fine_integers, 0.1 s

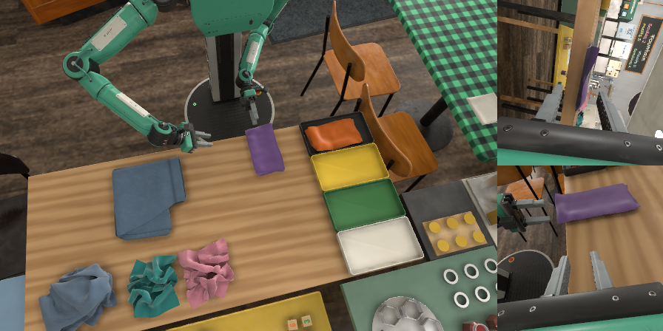R 529 -200 88, 1 82 -57, 100 -1 0, 30. L 428 26 5, 99 0 -13, 13 0 99, 50. Base. Camera 1188 -243 1293, -39 13 -91, 25 97 3
52861,-19994,8824,-16500,-16347,-8595,3000,42826,2640,499,13082,13018,11442,4987,0,0,0

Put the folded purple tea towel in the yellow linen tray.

52866,-19992,8822,-16502,-16349,-8590,3000,43426,2687,432,13080,13019,11438,4987,7,1,0
